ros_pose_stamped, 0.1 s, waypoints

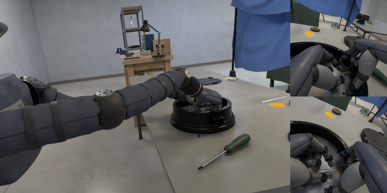R 760 108 64, 13 27 -95, 99 -11 11, 59, tips 15 -5 124, 15 95 127, 6 44 75, -10 40 66, -22 39 60. L 750 130 72, 20 -79 -58, -98 -10 -20, 1, tips 15 -35 124, 16 -59 124, 7 -43 74, -10 -40 66, -22 -39 59. Camera 425 -600 368, 11 96 -27, 98 -15 -11
right_pose: {position: {x: 0.7603, y: 0.1077, z: 0.0636}, orientation: {x: -0.730, y: -0.666, z: -0.142, w: 0.057}}
right_gripper: {position: 0.0590}
right_thumb: {thumb_x: 0.0151, thumb_y: -0.0048, thumb_z: 0.1242}
right_index: {index_x: 0.0154, index_y: 0.0946, index_z: 0.1269}
right_middle: {middle_x: 0.0059, middle_y: 0.0437, middle_z: 0.0746}
right_ring: {ring_x: -0.0098, ring_y: 0.0401, ring_z: 0.0657}
right_little: {little_x: -0.0216, little_y: 0.0391, little_z: 0.0598}
left_pose: {position: {x: 0.7500, y: 0.1304, z: 0.0716}, orientation: {x: 0.628, y: -0.627, z: 0.395, w: 0.237}}
left_gripper: {position: 0.0013}
left_thumb: {thumb_x: 0.0150, thumb_y: -0.0347, thumb_z: 0.1237}
left_index: {index_x: 0.0159, index_y: -0.0586, index_z: 0.1243}
left_middle: {middle_x: 0.0065, middle_y: -0.0433, middle_z: 0.0737}
left_ring: {ring_x: -0.0102, ring_y: -0.0400, ring_z: 0.0659}
left_little: {little_x: -0.0216, little_y: -0.0391, little_z: 0.0593}

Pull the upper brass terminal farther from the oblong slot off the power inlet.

right_pose: {position: {x: 0.7599, y: 0.1098, z: 0.0396}, orientation: {x: -0.733, y: -0.661, z: -0.139, w: 0.083}}
right_gripper: {position: 0.0602}
right_thumb: {thumb_x: 0.0153, thumb_y: -0.0042, thumb_z: 0.1241}
right_index: {index_x: 0.0144, index_y: 0.1000, index_z: 0.1252}
right_middle: {middle_x: 0.0059, middle_y: 0.0438, middle_z: 0.0746}
right_ring: {ring_x: -0.0089, ring_y: 0.0393, ring_z: 0.0674}
right_little: {little_x: -0.0211, little_y: 0.0392, little_z: 0.0598}
left_pose: {position: {x: 0.7497, y: 0.1244, z: 0.0702}, orientation: {x: 0.632, y: -0.624, z: 0.392, w: 0.241}}
left_gripper: {position: 0.0000}
left_thumb: {thumb_x: 0.0156, thumb_y: -0.0360, thumb_z: 0.1236}
left_index: {index_x: 0.0164, index_y: -0.0589, index_z: 0.1243}
left_middle: {middle_x: 0.0065, middle_y: -0.0436, middle_z: 0.0738}
left_ring: {ring_x: -0.0102, ring_y: -0.0400, ring_z: 0.0652}
left_little: {little_x: -0.0213, little_y: -0.0391, little_z: 0.0594}
